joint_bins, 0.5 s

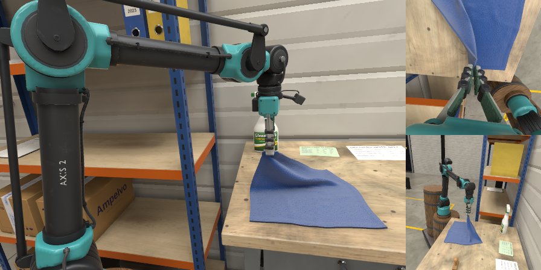R joints -1 11 100 0 90 53, 784 -25 1053, 0 0 -100, -78 -62 0, 4. Camera 281 -532 1333, 46 84 -30, 86 -50 -9

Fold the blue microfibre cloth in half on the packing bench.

140 107 147 128 128 186 0
